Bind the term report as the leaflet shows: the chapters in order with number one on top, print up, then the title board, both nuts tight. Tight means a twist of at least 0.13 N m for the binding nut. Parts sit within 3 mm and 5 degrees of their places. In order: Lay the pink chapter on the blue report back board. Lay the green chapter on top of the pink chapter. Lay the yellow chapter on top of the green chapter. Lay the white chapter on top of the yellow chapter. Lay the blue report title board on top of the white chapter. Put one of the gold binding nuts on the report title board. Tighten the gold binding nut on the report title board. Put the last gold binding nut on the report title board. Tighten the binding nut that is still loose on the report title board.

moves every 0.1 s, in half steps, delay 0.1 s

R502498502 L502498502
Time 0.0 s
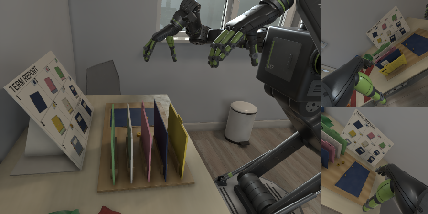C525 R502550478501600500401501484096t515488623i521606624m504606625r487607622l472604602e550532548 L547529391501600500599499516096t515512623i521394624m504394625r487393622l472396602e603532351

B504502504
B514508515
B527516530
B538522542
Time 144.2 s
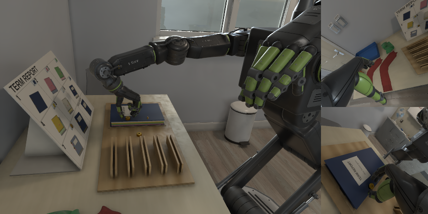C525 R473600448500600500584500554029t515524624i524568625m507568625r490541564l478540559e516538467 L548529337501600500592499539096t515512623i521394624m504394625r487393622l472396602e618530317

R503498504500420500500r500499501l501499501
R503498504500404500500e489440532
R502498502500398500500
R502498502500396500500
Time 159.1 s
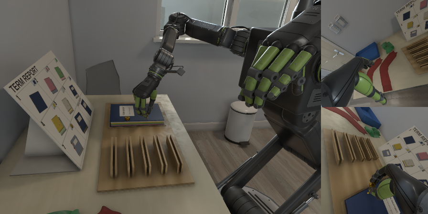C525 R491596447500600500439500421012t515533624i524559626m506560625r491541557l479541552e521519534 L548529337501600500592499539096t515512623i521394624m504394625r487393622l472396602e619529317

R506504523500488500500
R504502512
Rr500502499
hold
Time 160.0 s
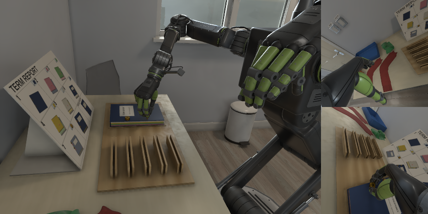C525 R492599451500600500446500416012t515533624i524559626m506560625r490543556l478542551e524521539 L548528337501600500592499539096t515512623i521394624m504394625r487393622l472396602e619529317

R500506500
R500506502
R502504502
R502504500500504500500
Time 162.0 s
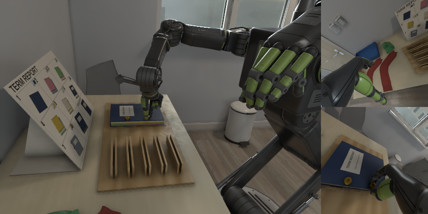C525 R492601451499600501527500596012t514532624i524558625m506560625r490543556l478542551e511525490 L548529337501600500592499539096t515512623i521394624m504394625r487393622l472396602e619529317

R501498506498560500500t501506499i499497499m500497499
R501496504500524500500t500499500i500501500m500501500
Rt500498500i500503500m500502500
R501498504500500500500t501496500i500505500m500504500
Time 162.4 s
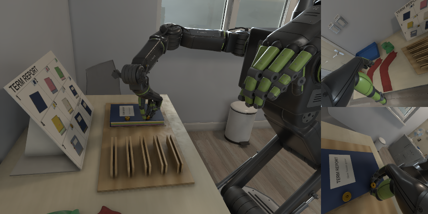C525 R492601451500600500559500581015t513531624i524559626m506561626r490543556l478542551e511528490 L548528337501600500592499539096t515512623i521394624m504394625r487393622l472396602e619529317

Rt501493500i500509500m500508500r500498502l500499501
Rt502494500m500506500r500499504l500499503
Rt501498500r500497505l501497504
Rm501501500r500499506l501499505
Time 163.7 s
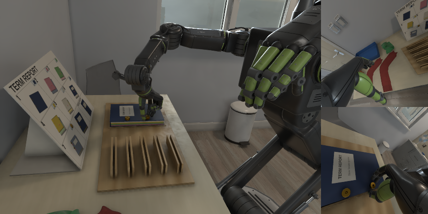C525 R492601451500600500544500590029t515525624i524569626m507569625r490540566l478539559e511527490 L548529337501600500592499539096t515512623i521394624m504394625r487393622l472396602e619529317

R500496502500388500500
R500496502500384502500
R500498502500382502500
R500500502502382502500
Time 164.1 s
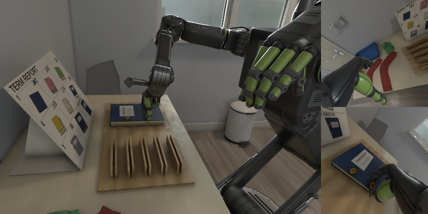C525 R492601451500600500465500594029t515525624i524569626m507569625r490540566l478539559e511520494 L548529337501600500592499539096t515512623i521394624m504394625r487393622l472396602e619529317

R502498502502382500500
R502498502500384500500e513492591
R503498504500384500500e519512614
R501498504500384500500e530526619
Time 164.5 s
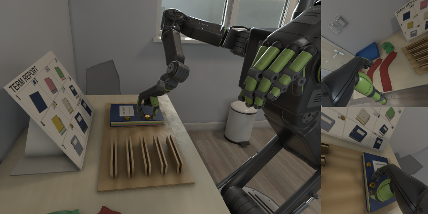C525 R492601451500600500405500532029t515525624i524569626m507569625r490540566l478539559e513515510 L548529337501600500592499539096t515512623i521394624m504394625r487393622l472396602e619529317

R501500504500386502500
R501500504498392502500
R498496502498404500500
R498498502500416498500e520486533
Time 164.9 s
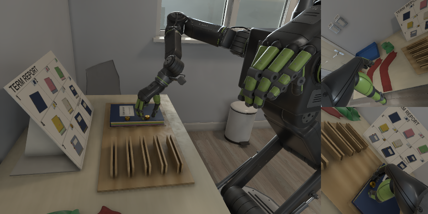C525 R493601451500600501414500450029t515525624i524569626m507569625r490540566l478539559e520518532 L548528338501600500592499539096t515512623i521394624m504394625r487393622l472396602e619529317

R496498501498434500500t500505500i500494500m500495500
R494498501498466500500
Rt500505500i500494500m500495500
R500498502500500500500t500504500i500494500m500495500
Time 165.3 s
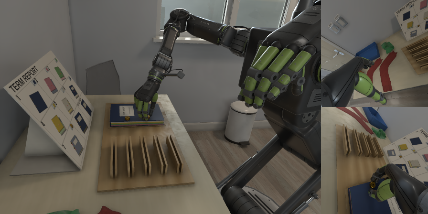C525 R492601451500600500447500415021t515528624i524564626m507565625r490540566l478539559e523515535 L547529337501600500592499539096t515512623i521394624m504394625r487393622l472396602e619529317

Rt500504500i500494500m500495500
Rt500504500i500498500m500494500
R502500502500510500500t501502499i500497499m500498499
R504502501500536500500t501507498i499495498m499497498r500500499l501500499e498544512
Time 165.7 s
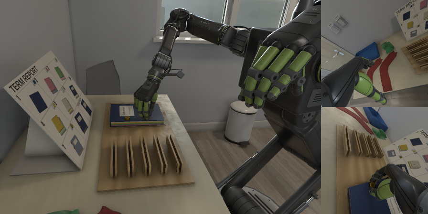C525 R492601451500600500447500415014t515531625i524560626m507561626r490540566l478539559e523515535 L548528337501600500592499539096t515512623i521394624m504394625r487393622l472396602e619529317

R504502501500566500500t502512496i499492497m499495497r500500497l501500497e496574515
R500500502498592500500t502514496m499493497
R500498502498608500500i498493498r500500497l501500497
R500496500500616500500m500493497r500500497l500500498
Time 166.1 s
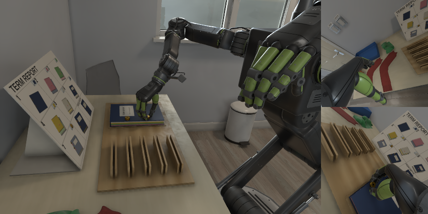C525 R492601451500600500416501446012t514533624i525559625m506561625r490540564l479539557e521526536 L548529338501600500592499539096t515512623i521394624m504394625r487393622l472396602e618530317

R500498500500618500500i498492497r500500497l500500498
R500498500500620500500r500500497l500500498e463512391
R500498502500620500500
R500498502502618500500m500495498r500501497l500501498
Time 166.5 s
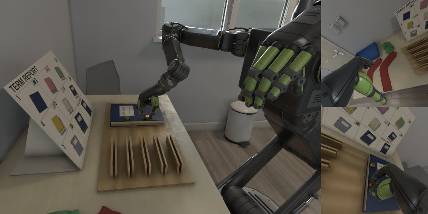C525 R492601451501600499405501530011t514533624i524559625m506559625r490540560l479539554e513529517 L548529337501600500592499539096t515512623i521394624m504394625r487393622l472396602e618529317

R500498502502618500500
R500498502500620500500
R501498504500618500500t503513496r499501499l500501499e502424415 Le500500498
R501498504500618498500e502416429
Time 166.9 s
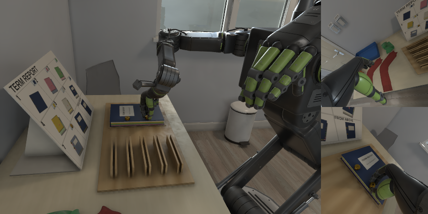C525 R492601451500600500463500593011t514533624i524559625m506559625r490541557l479540552e511535500 L548529337501600500592499539096t515512623i521394624m504394625r487393622l472396602e619529317

R499494504498622500500e504460453
R498496502498602500500r500501499l500501499
R501496504500574500500t502509497i498494498m500497498
R501496504500542500500t501503500i499498500m500499500l500499500
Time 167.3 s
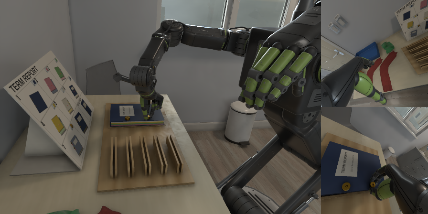C525 R492601451500600500543500590011t514533624i525559625m506559625r490542557l478542551e511525489 L548529337501600500592499539096t515512623i521394624m504394625r487393622l472396602e619529317

Rt500499500i500501500m500501500r500499501l500499501
Rt501497500i500504500m500503500
Rt501495500i500506500m500506500
Rt501493500i500509500m500508500r500498503l501499504
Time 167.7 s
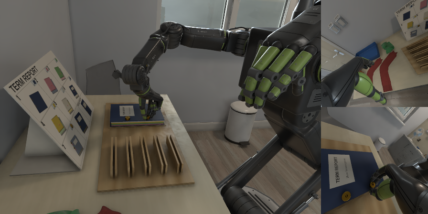C525 R492601451500600501559500581015t513531624i525561625m506561625r490541557l478541552e511527489 L548528337501600500592499539096t515512623i521394624m504394625r487393622l472396602e619529317

Rt501496500i500506500r500499506l501499503
Ri499503500m500503500
Ri499500500l501498503
Rr500500502
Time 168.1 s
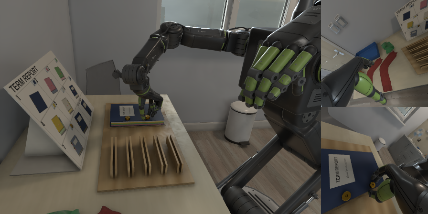C525 R492601451500600501559500581029t515525624i524569625m506569625r490540562l478540555e511527489 L548529337501600500592499539096t515512623i521394624m504394625r487393622l472396602e619529317

Rr500500502l501499503
Rr500500502
hold
R500498502498494500500r500500501l500501501
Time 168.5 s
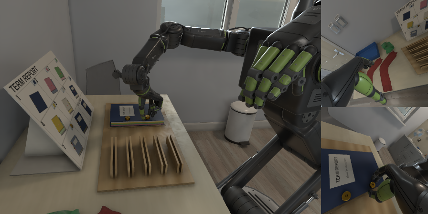C525 R492601451500600501559500581028t515525624i524569625m506569625r490540565l479538558e511527489 L548529337501600500592499539096t515512623i521394624m504394625r487393622l472396602e619529317

R502498502500466500500
R503496504500434500500
R503496504500408500500
R501496504500390500500e504462510
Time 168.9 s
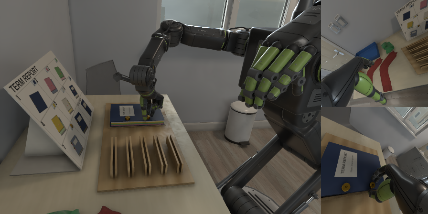C525 R492601451500600500528500596028t515525624i524568625m506569625r490540566l479539559e511525490 L548529337501600500592499539096t515512623i521394624m504394625r487393622l472396602e619529317

R500498502502384502500
R500498502502384502500
R502498502500384500500
R503498504500384500500
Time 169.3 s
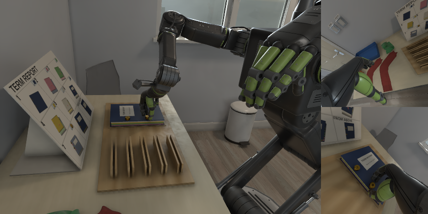C525 R492601451500600500445500584028t515525624i524568625m506569625r490540566l479539559e512517494 L548528337501600500592499539096t515512623i521394624m504394625r487393622l472396602e619529317

R500498502500382500500e509496588
R502498502500382500500e514518607
R500500502500384502500e524520616
R501500504500384502500
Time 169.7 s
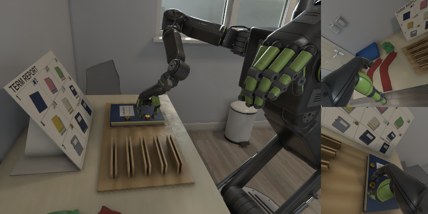C525 R493601451501600500401501510028t515525624i524568625m506569625r490540566l479539559e514516513 L548529337501600500592499539096t515512623i521394624m504394625r487393622l472396602e619529317

R501498504500388500500
R500496502500394500500
R498498502498408500500e526490546
R496500503498424500500t500503500i500496500m500497500
